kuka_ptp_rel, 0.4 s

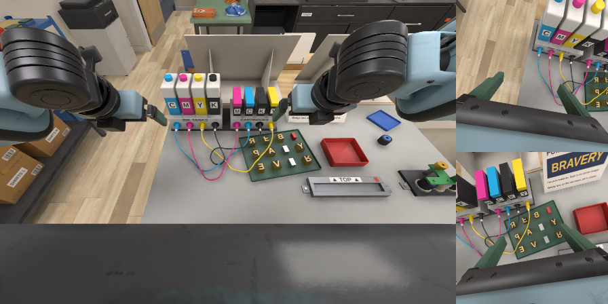R joints 124 48 -95 128 73 -83 80, 468 -183 205, 49 1 -87, 1 -100 0, 110. L joints 100 54 -67 133 67 -98 73, 451 223 205, 50 0 -87, 0 -100 0, 110. Torso joints 465. Base. Head 0 54. Camera 148 0 494, 58 0 -81, 0 -100 0

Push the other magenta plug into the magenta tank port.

R: PTP_REL {A1 -0.05, A2 0.18, A3 0.00, A4 0.11, A5 -0.06, A6 0.02, A7 -0.06}
L: PTP_REL {A1 0.06, A2 0.08, A3 0.12, A4 0.20, A5 0.16, A6 -0.13, A7 0.10}
